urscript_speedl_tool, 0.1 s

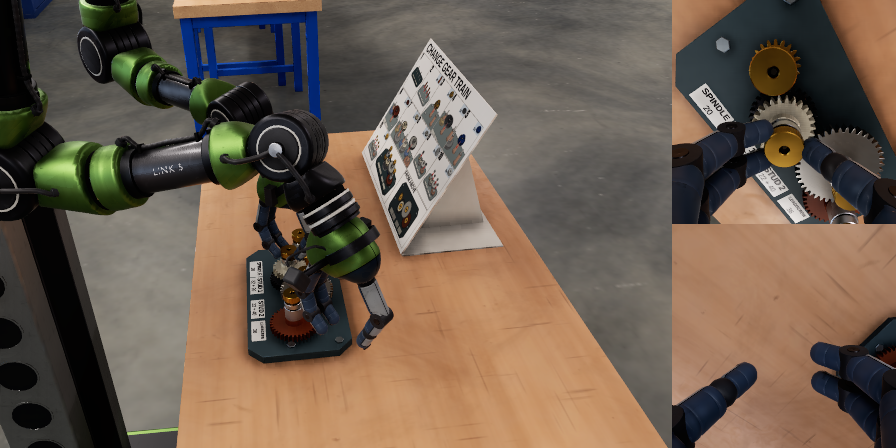R -1 536 614, 0 100 0, -79 0 61, 38, tips 0 -28 145, 12 27 146, -12 27 146. L -91 615 900, 0 100 0, 86 0 -51, 19, tips 0 20 145, 12 -16 146, -12 -15 147. Base. Camera 698, -1 53 85, 100 2 0

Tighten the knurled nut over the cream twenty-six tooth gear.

speedl(in_tool([0.000, 0.000, 0.000, 0.00, 0.00, 0.00]), a=5) # right
rq_move(179) # right
set_thumb([0.000, 0.000, 0.000]) # right
set_index([0.000, 0.000, 0.000]) # right
set_middle([0.000, 0.000, 0.000]) # right
speedl(in_tool([0.000, 0.000, 0.000, 0.00, 0.00, 0.00]), a=5) # left
rq_move(207) # left
set_thumb([0.000, 0.062, 0.011]) # left
set_index([0.000, -0.052, 0.012]) # left
set_middle([0.000, -0.053, 0.010]) # left
set_base([0.000, 0.000, 0.00])
